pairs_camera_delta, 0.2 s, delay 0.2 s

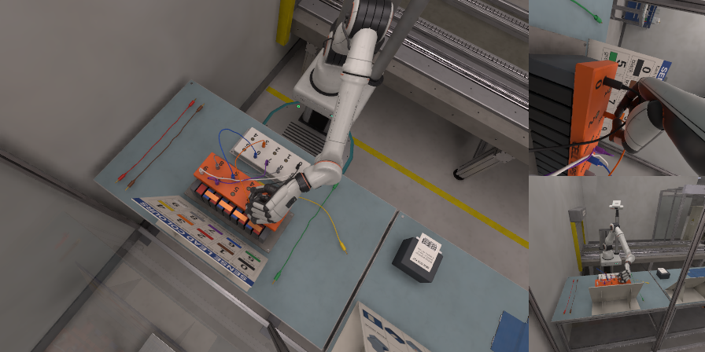R -62 87 982, -90 -9 43, -24 92 -31, 0, tips 23 55 154, 26 77 157, 10 64 89, -14 60 80, -31 60 72. Base. Camera 1113, 5 -35 -94

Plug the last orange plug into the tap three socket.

position x=+1 y=+0 z=+3 rotation rx=+0.3 ry=+0.4 rz=-0.1 thumb thumb_x=+2 thumb_y=+10 thumb_z=-5 index index_x=+2 index_y=-10 index_z=-8 middle middle_x=+0 middle_y=-1 middle_z=+4 ring ring_x=+0 ring_y=-1 ring_z=+2 little little_x=+1 little_y=-1 little_z=+1 | base forward=+0 left=+0 turn_left=+0.0
